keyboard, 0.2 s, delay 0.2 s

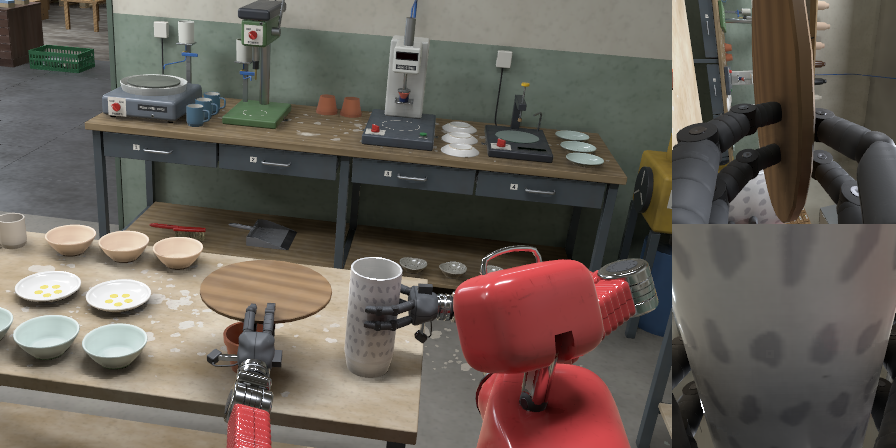R 124 800 1464, -100 0 0, 0 0 -100, 101, tips 19 -56 147, 18 61 147, -18 61 147, -18 -55 147. L -102 756 1316, 1 -24 97, 0 -97 -24, 2, tips 18 10 145, 18 -8 144, -18 -8 144, -18 10 146. Camera 963, 2 39 92, 100 -6 0

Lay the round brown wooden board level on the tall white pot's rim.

R> x15 L> d27 r24 w7 i1 e2 x2
